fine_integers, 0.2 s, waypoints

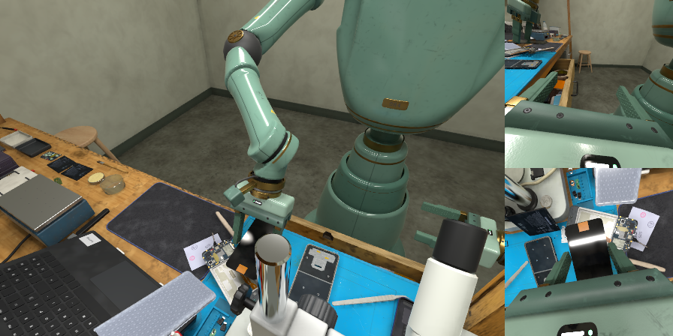R 611 -172 71, 41 -1 -91, 0 -100 1, 69. L 361 132 39, -10 -99 -7, -98 11 -16, 110. Camera 859 -9 524, -65 -40 -64, -49 87 -5
61072,-17169,7080,30658,79,6558,6920,36089,13202,3876,10956,-14220,12191,11000

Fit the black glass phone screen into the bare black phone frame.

60990,-15424,6926,30676,210,6556,6482,36073,13184,3885,10953,-14223,12193,11000
